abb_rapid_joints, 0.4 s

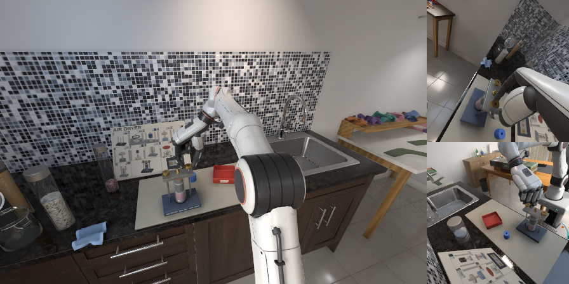R joints 4 25 64 1 111 -125, 642 99 204, 0 0 -100, 7 100 0, 11, tips 22 44 176, 23 89 178, 9 64 89, -14 60 80, -31 60 72. Torso joints 430. Camera 31 136 618, 86 -20 -46, -23 -97 0
MoveAbsJ [3.6,24.9,63.8,1.3,110.8,-124.8], vmax, fine, tool0;
g_MoveTo 10.9;
Set_thumb [21.7,44.4,176.5];
Set_index [22.5,88.8,177.9];
Set_middle [9.2,64.4,89.1];
Set_ring [-14.0,60.1,79.5];
Set_little [-31.0,59.5,72.3];
Set_torso [430.0];

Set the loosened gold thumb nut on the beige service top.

MoveAbsJ [3.5,25.2,62.1,0.5,112.3,-124.7], vmax, fine, tool0;
g_MoveTo 0.0;
Set_thumb [23.7,61.0,172.0];
Set_index [24.3,73.0,172.9];
Set_middle [9.2,63.9,89.4];
Set_ring [-14.4,59.7,79.7];
Set_little [-30.4,59.5,72.3];
